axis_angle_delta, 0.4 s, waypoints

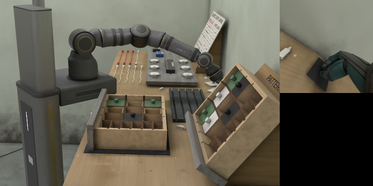R 562 -422 23, 3 -4 -100, 52 -85 5, 9, tips 13 30 104, 19 51 105, 3 51 105. Base. Camera -740 -1425 593, 59 74 -32, 79 -62 1

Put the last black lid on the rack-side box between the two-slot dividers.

position: 0.0 0.0 1.9; gripper: 0.0; thumb: 0.2 1.8 -0.7; index: -0.1 -1.2 -0.5; middle: 0.1 -0.8 -0.3
base: 0.0 0.0 0.0
